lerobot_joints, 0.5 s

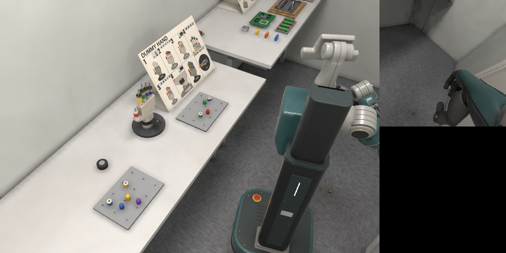R joints 16 44 -15 133 27 -99 47, 457 -220 709, 0 0 -100, 98 -20 0, 20, tips 17 22 107, 17 71 108, 7 44 74, -10 40 66, -21 39 59. Torso joints 473. Base. Camera -920 183 1809, 67 20 -71, 29 -96 0
{"j1.pos": 16.1, "j2.pos": 44.4, "j3.pos": -15.1, "j4.pos": 132.9, "j5.pos": 27.4, "j6.pos": -99.0, "j7.pos": 46.5, "grip.pos": 21, "thumb_x.pos": 16.9, "thumb_y.pos": 22.3, "thumb_z.pos": 106.7, "index_x.pos": 17.0, "index_y.pos": 71.0, "index_z.pos": 107.5, "middle_x.pos": 6.5, "middle_y.pos": 43.9, "middle_z.pos": 73.9, "ring_x.pos": -9.5, "ring_y.pos": 40.4, "ring_z.pos": 65.9, "little_x.pos": -20.9, "little_y.pos": 38.7, "little_z.pos": 59.2, "t1.pos": 473.3, "forward.pos": 0.0, "left.pos": 0.0, "turn_left.pos": 0.0}

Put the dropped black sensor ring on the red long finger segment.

{"j1.pos": 17.6, "j2.pos": 44.3, "j3.pos": -14.9, "j4.pos": 133.1, "j5.pos": 28.4, "j6.pos": -100.5, "j7.pos": 46.5, "grip.pos": 21, "thumb_x.pos": 16.9, "thumb_y.pos": 22.3, "thumb_z.pos": 106.7, "index_x.pos": 17.0, "index_y.pos": 71.0, "index_z.pos": 107.5, "middle_x.pos": 6.5, "middle_y.pos": 43.9, "middle_z.pos": 74.0, "ring_x.pos": -9.5, "ring_y.pos": 40.4, "ring_z.pos": 65.3, "little_x.pos": -21.2, "little_y.pos": 39.1, "little_z.pos": 59.0, "t1.pos": 422.5, "forward.pos": 0.0, "left.pos": 0.0, "turn_left.pos": 0.0}
